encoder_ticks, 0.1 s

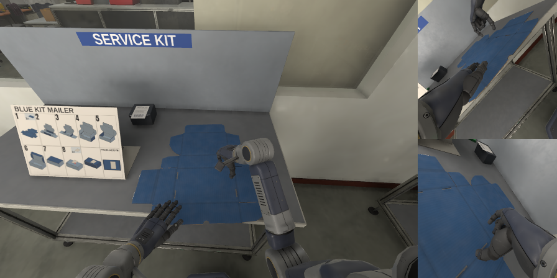R joints -2 22 -10 102 11 -88 -9, 502 -88 921, 0 0 -100, 90 43 -1, 47, tips 15 4 124, 15 87 122, 6 44 75, -10 40 66, -21 39 60. L joints -13 -47 5 134 22 -41 -24, 279 133 863, 17 -9 -98, -89 41 -19, 30, tips 55 -104 74, 26 -143 97, 5 -154 102, -17 -145 98, -39 -121 88. Torso joints 611. Base. Camera 113 -3 1475, 71 -3 -71, -5 -100 0
2024,2300,1929,3209,2174,1051,1944,47,15,4,124,15,87,122,6,44,75,-10,40,66,-21,39,60,1896,1508,2108,3569,2296,1587,1776,30,55,-104,74,26,-143,97,5,-154,102,-17,-145,98,-39,-121,88,611,0,0,2048

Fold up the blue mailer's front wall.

2017,2298,1924,3186,2186,1077,1934,31,15,18,125,16,74,121,6,44,72,-10,41,64,-20,40,58,1831,1375,2083,3536,2353,1784,1711,30,55,-104,74,26,-143,97,5,-153,102,-17,-145,97,-40,-123,84,611,0,0,2048
